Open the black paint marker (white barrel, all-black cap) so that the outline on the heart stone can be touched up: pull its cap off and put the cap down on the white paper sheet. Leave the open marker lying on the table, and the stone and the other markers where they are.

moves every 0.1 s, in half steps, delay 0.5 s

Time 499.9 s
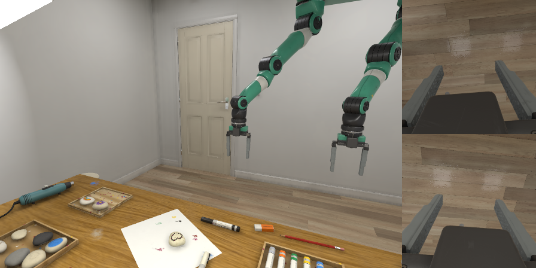C512 R543581491500600500410500543080e582477511 L638581442500600500410500544080e671473462

hold
B501498499
B503491497
B506481493
B508471489
B511462485
B514454482
B516447480
B517441478
B518436476
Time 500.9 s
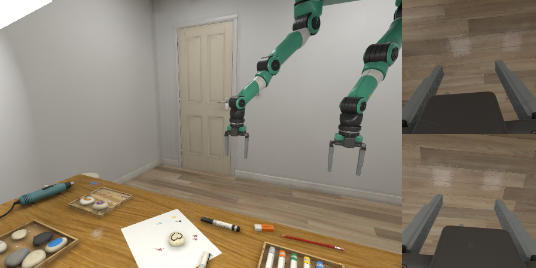C512 R540581492500600500410500544080e578477512 L634581442500600500410500544080e667473462

B520432474
B520430473
B520429473
B520429473
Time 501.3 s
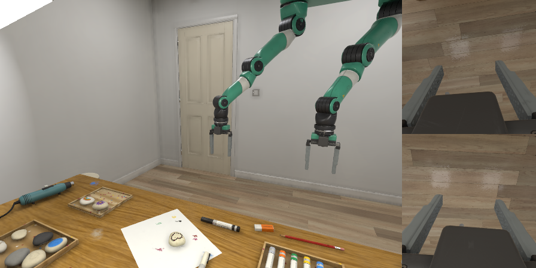C512 R520581502500600500413500548080e560477520 L612581448500600500413500549080e646473466

B520431474
B519434475
B518439476
B516445478
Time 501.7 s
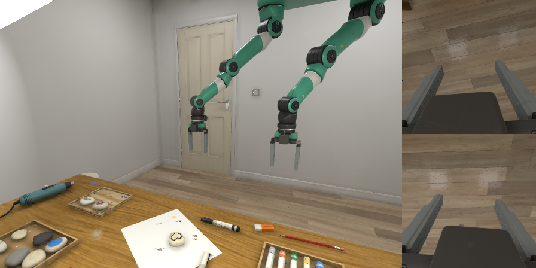C512 R492581519500600500416500555080e533477533 L580581458500600500416500555080e615473474

B514452481
B511460485
B508468488
B506477492
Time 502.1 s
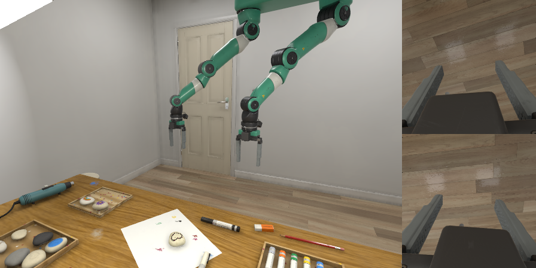C512 R464581538500600500421500561080e506477550 L547581471500600500421500561080e584473484

B503487495
hold
hold
hold
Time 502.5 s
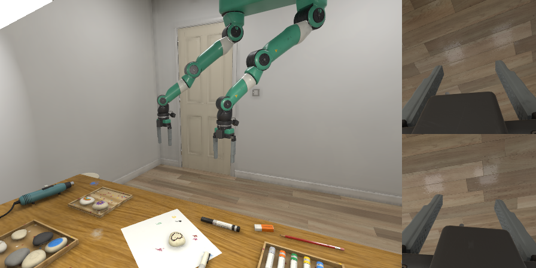C512 R445581554500600500424500565080e487477563 L524581482500600500424500565080e561473493

hold
hold
R496502493502498504462 L497504492496500502462
R491506486503496508500e517518491 L495508482492502506500
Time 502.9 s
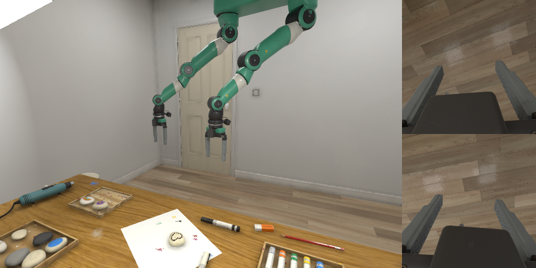C512 R439581559500600500425500566080e482477567 L517581486500600500425500566080e554473496

R486510471503494514500e533532485 L490514466486504509500
R484514458504492520500e540536480 L487516455481506515500
R478516444504490528500e542534473 L480516443475506518500
R475516436501486534500e539524468 L474516437471508522500
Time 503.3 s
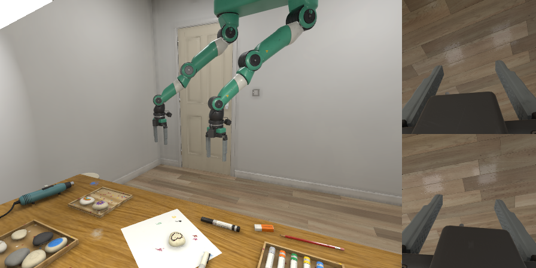C512 R439581559500600500425500566080e482477567 L517581486500600500425500566080e555473496

R475514427501484537500e541524467 L471512434468510525500e528532502
R476508420497482538500 L470508436470512527500
R479502414496482537500 L468500437470512527500
R481496411493482537500 L468496440471514528500
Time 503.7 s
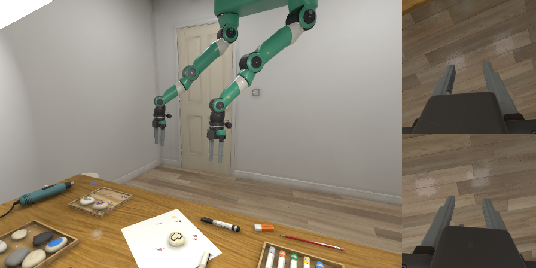C512 R437583554492600502423493564042e486480565 L516583480495600492427501568042e556475496

R486490410490482537500 L468492443471514528500
R490486411487480534500 L470488447474514528500e518514492
R494482412486478533500 L470482450474514528500e515512490
R496480414484478532500 L470476450477514528500e512506487
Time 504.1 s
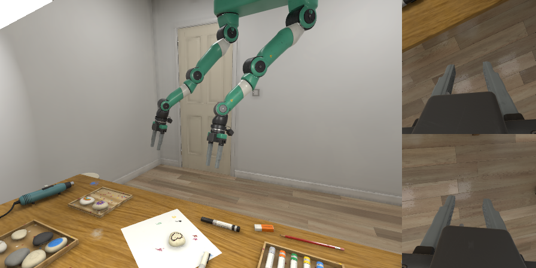C512 R433585542472596501421476557042e492484560 L511585470481595477430503571042e560479496

R500478418484480529500 L473474456480514525500e509502484
R503478426485482525500 L476474464482514522500e505498483
R503476432487482523500 L478474468485514519500e504498484
R502474433485480522500 L478472471485514519500e508502483
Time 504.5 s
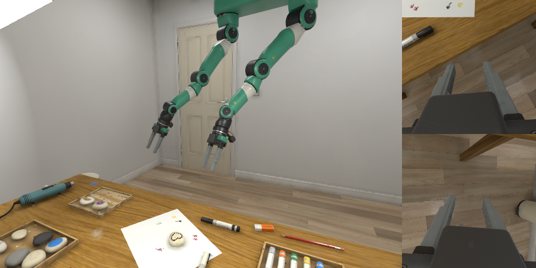C512 R431583528454588492421463550042e499488556 L506584460464587465435504576042e563482495

R506472432485480522500 L478472468485514519500e515508484
R506472435485480519500 L483472468486512517500e515506484
R508472439486480517500 L485472472488512516500e509500481
R505472445486482515500 L485472475489512515500
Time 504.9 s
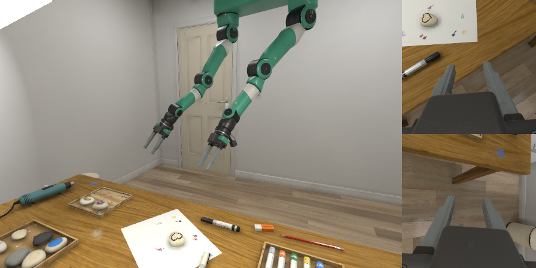C512 R431579515442579480423455544042e504491554 L502580453450576459441505580042e564482493

R508472445486480515500 L485476484492510512500
R509470443486480515500 L490484490495506509500
R509470443486480515500
R508478459489486509500
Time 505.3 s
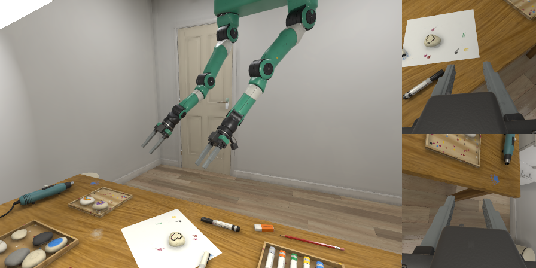C512 R431575504436570467424449540042e507492554 L499575448440568457446506584042e566482490

hold
R503496491
R500500497499498501500
hold
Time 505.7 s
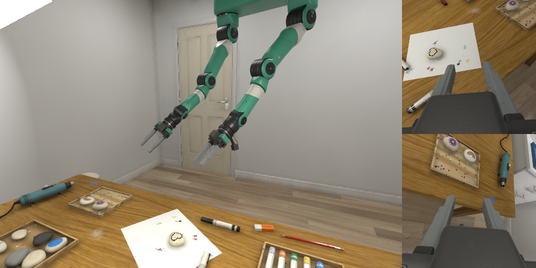C512 R433570495435561455424445535042e508492553 L496572445434562457450506586042e567482488

hold
hold
R500500500500500500500
L500498497
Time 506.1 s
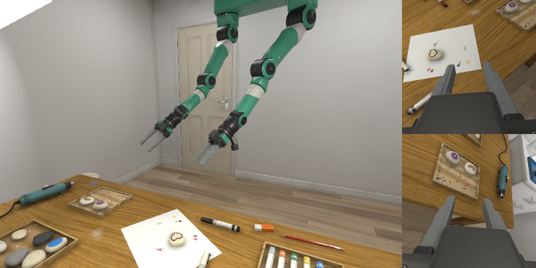C512 R433568491436558450424445534042e508492552 L496571445434561457450506586042e567482488

L498496493500502497500
L494494483501502493500
L491488472502504489500
L487482458504508484500
L485472448505512480500
L487462438505514477500
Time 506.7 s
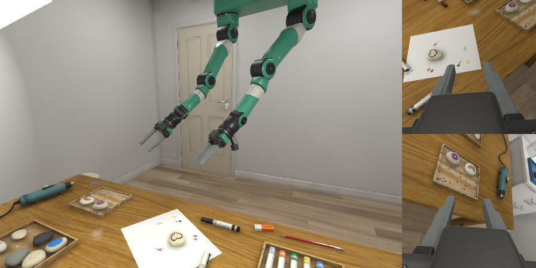C512 R433568491436558449424445533042e508492552 L496571445434561457450506586042e567482488

L489450432506520476500
L493436428509524476500
L500420426511530477500e505456439
L507402428511536477500e509452435
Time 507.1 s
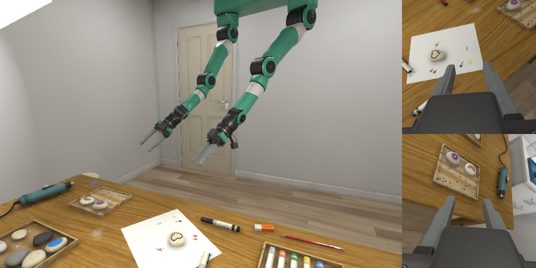C512 R433568491436558449424445533042e508492552 L495570442436565459452508588042e566480485

L517388431511542480500e515452434
L530376438511548483500e519448433
L542366446511550485500
L554360454508552488500
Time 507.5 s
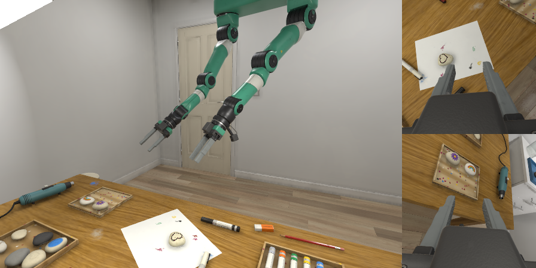C512 R433568491436558449424445533042e508492552 L493563431442574468462511592042e565475477

L564358464507554490500
L571364474505554494500
L576372480504550496500
L575384488503546497500
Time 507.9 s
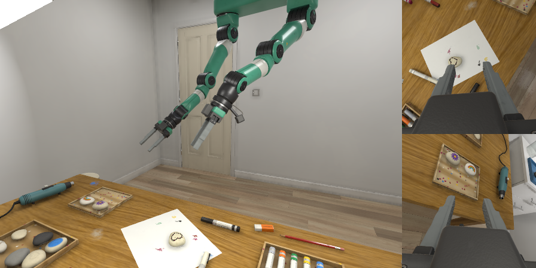C512 R433568491436558449424445533042e508492552 L495546419446583485485508598042e567467467

L569400493503540497500
L561418497503534497500
L548440501503526497500
L533460503501516499500
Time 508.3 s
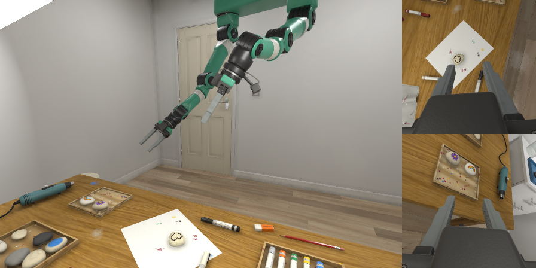C512 R433568491436558449424445533042e508492552 L504523412449586503514505599042e572459457

hold
L507492501
hold
hold
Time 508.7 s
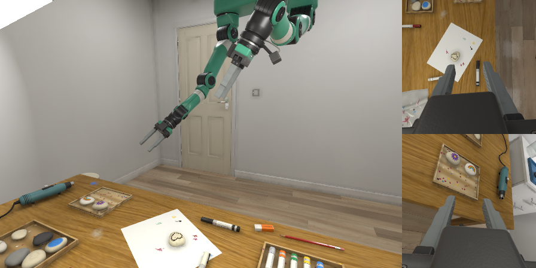C512 R433568491436558449424445533042e508492552 L516506410452586516537504593042e577453451

hold
hold
R498492490499498501500
R496470463492492506500
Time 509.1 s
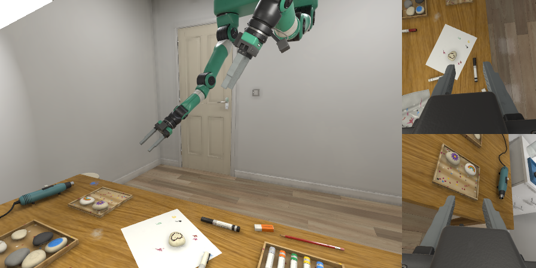C512 R433568491436558449424445533042e508492552 L520501410454587519544503590042e578451449

R494432421481480512500
R501388373468466519500
R521344331457452523500
R550304297451436526500
R586276282450420524500
R623260286457404526500
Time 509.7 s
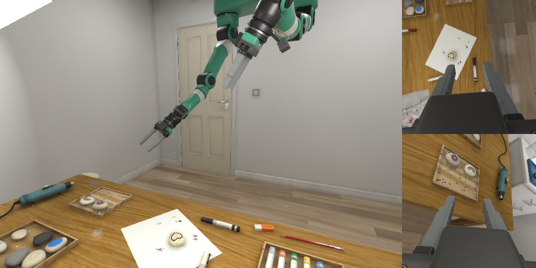C512 R433567489436557448424444533042e508492552 L520501410454587520544503590042e578451449

R658266311470394524500
R682290349488388522500
R690332396511390518500
R679374443530400517500
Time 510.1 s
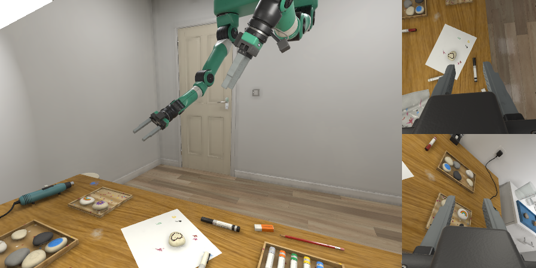C512 R435545465445536425424441527042e505488547 L520501410454587520544503590042e578451449

R651414485547414517500
R614444516557432518500
R576462536560448518500
R544474544556464516500
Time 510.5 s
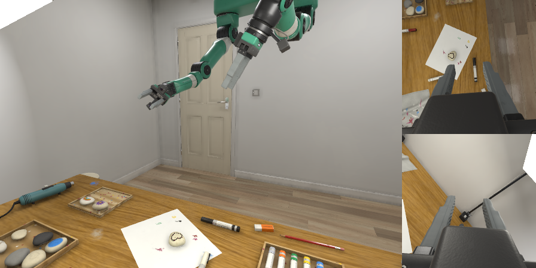C512 R457507432491514401425433497042e500477536 L520501410454587520544503590042e578451449

R523480543547478514500
R511486535536488512500
R504492523523494508500
hold
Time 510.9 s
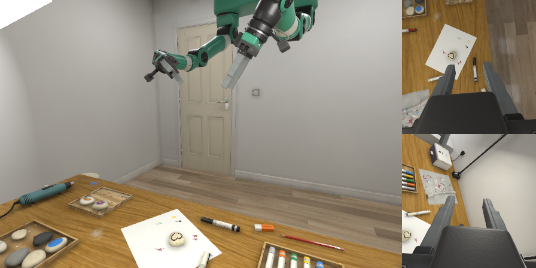C512 R483490425537535414445433450042e496463526 L520501410454587520544503590042e578451449

hold
hold
hold
R500504500 L500504500
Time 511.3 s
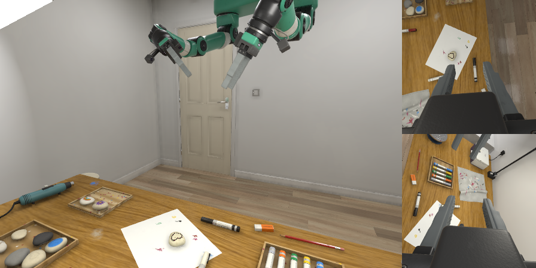C512 R489486431545559434461447425042e495452521 L520501410454587520544503590042e578451449

R500510500e500510500 L500510500e499504499
R500518500e500518500 L500518500e499514499
R500526500e500528500 L500526500e499524499
R500534500e500536500 L500534500e499534499
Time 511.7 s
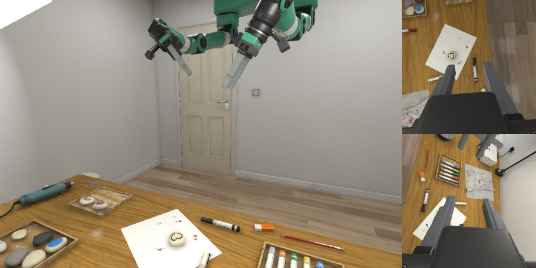C512 R489486433545563437462450422042e495450520 L520501410454587520544503590042e578451449

R500542500e500542500 L500542500e500540500
R500550500e500546500 L500550500e500544500
R500556500e500548500 L500556500e500546500
R500556500e500548500 L500556500e500546500
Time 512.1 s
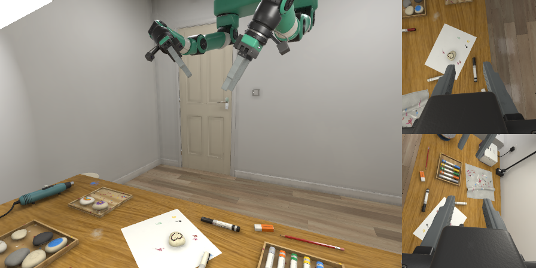C512 R489488433545563437462450422042e495451520 L520502410454587520544503590042e578452449

R500550500e500546500 L500550500e500546500
R500546500e500546500 L500546500e500546500
R500546500e500546500 L500546500e500546500
R500546500e500546500 L500546500e500544500
